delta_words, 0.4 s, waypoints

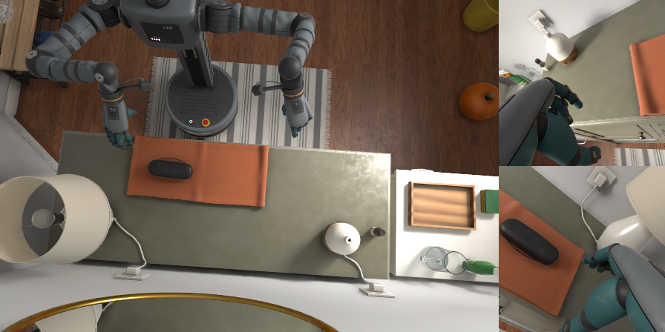R -367 1105 279, 3 100 -3, -7 -3 -100, 96, tips 15 -12 123, 21 104 125, 4 106 125, -13 106 122, -28 103 103. L 147 1087 295, 0 100 0, -36 0 93, 41, tips 15 -8 124, 15 -85 125, 6 -44 74, -10 -40 66, -21 -39 60. Camera 1259, 2 99 14, 100 -2 0

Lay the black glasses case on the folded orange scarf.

R left 27 up 9 away 27 tipaway 2 tipleft 2 close 1t500499500i500501500m500500500r500500500l500501499 L right 0 open 1t500500500i500500500m500500500r500500499l500500499
